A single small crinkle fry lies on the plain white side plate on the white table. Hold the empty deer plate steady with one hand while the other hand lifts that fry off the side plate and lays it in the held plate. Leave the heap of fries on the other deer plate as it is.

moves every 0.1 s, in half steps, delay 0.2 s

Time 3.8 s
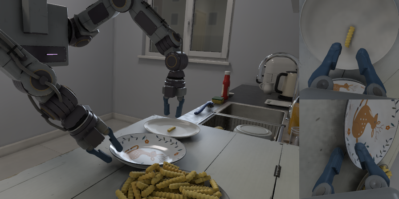C513 R483570388560574530566433533020e414486349 L524561453500600500586500449026e478464461

R500500500
R500500500500500500480
hold
hold
hold
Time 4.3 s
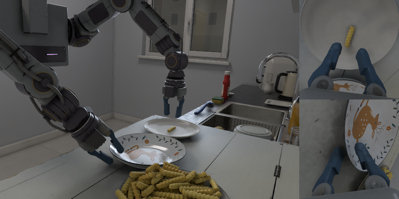C513 R483571388560574530566433533020e414486349 L523561453500600500586500449026e478464461

hold
hold
hold
hold
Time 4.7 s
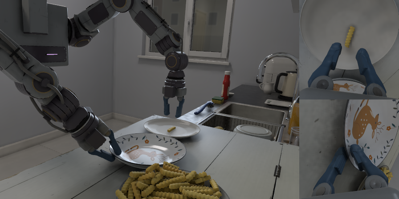C513 R483571388560574530566433533004e414486349 L523561453500600500586500449026e478464461

hold
hold
hold
hold
